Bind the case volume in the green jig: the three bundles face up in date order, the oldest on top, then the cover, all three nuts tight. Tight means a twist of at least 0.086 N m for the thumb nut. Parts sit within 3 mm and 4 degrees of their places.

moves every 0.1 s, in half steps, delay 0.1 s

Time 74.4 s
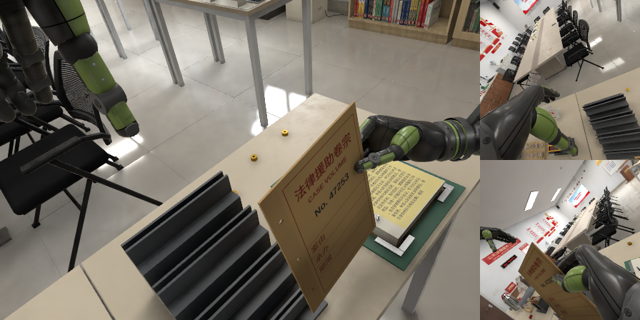C541 R529582335426501433433486573000t517543624i520555625m504551625r487547621l473550609e630633315 L461529304500600500584500446096t515512623i521394624m504394625r487393622l472396602e473531235

R531480528
R531484528
R533486528
R533488528
R533492528
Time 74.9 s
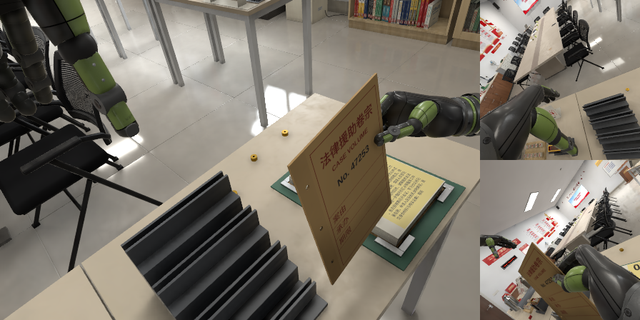C541 R537578343426501433433486573000t516543624i520555625m504551625r488548621l473550609e632631317 L461529304500600500584500446096t515512623i521394624m504394625r487393622l472396602e473531235

R533496528
R533498528498500501500t499537478
R533498528497500497500
R530498531493500494500
R525498535490500491500
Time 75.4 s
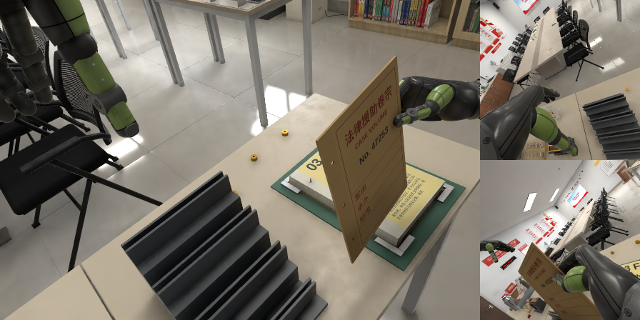C541 R546578352426500433433490574000t516543624i520555625m504551625r488548621l473550609e634629319 L461529304500600500584500446096t515512623i521394624m504394625r487393622l472396602e473531235

R522502537486500486500
R522506537484502483500
R522510538481502480500
R521512541477502477500
R519514542474502474500
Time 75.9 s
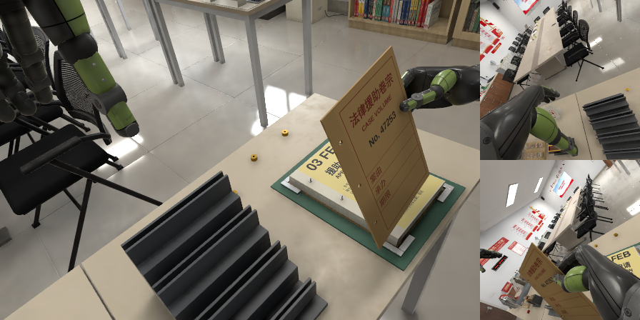C541 R552581363425502433434513574000t516543624i520555625m504551625r488548621l473550609e641621325 L461529304500600500584500446096t515512623i521394624m504394625r487393622l472396602e473531235

R518516543474502474500t498537478i499475487m501486492r500499500e530452531
R516518543474502474500
R513518542473502472500
R512520539473502472500i498478489m499485491r500497499
R511522537474502474500
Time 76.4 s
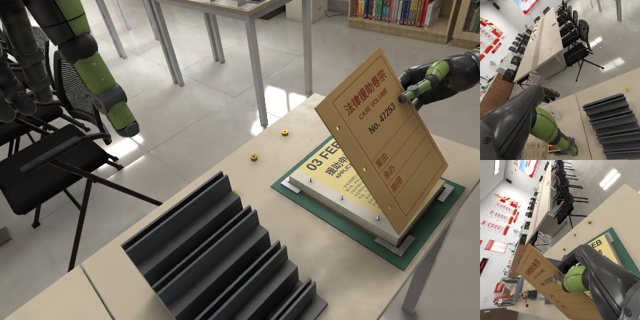C541 R556586375425504434443546568000t516542624i522554625m506552625r488549622l473550609e647608334 L461529304500600500584500446096t515512623i521394624m504394625r487393622l472396602e472531235

R507526534474502474500
R504524531473502472500
R501524528473502472500
R498526527474502474500
R495524524474502474500
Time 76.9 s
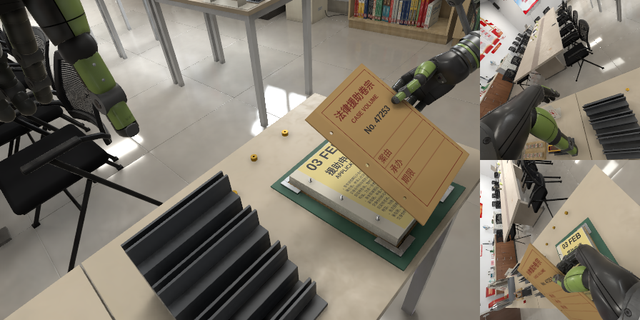C541 R558594384425506434459574553000t516542624i521555625m505552625r487549622l473550609e647597343 L461529304500600500584500446096t515512623i521394624m504394625r487393622l472396602e472531235

R493522520473502472500
R491522519473502472500
R490522517476502473500
R488518513477502475500
R487516512477502475500
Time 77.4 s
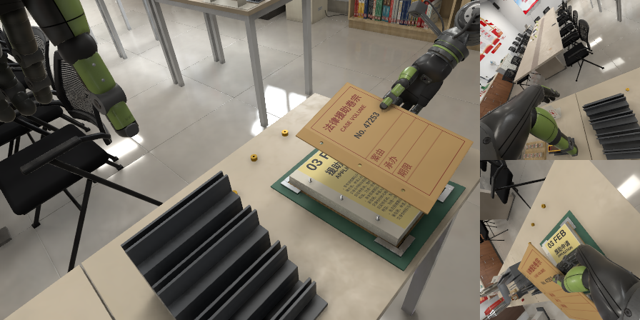C541 R555601389426509433481592534000t516542624i521555625m505552625r487549622l473550609e643584353 L461529304500600500584500446096t515512623i521394624m504394625r487393622l472396602e472531235

R489514511478502479500t497537478i498477488r501496498
R490512508482502482500
R492510506485502485500
R493506505488502487500i498479489
R496504502492500492500
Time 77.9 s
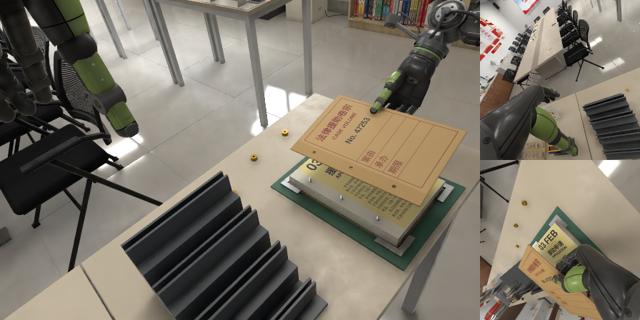C541 R552605392427510433497598518000t516542624i521554625m505551625r487549622l473550609e637572359 L461529304500600500584500446096t515512623i521394624m504394625r487393622l472396602e472531235

R498502501496500495500
Ri499478488
hold
hold
R500496496
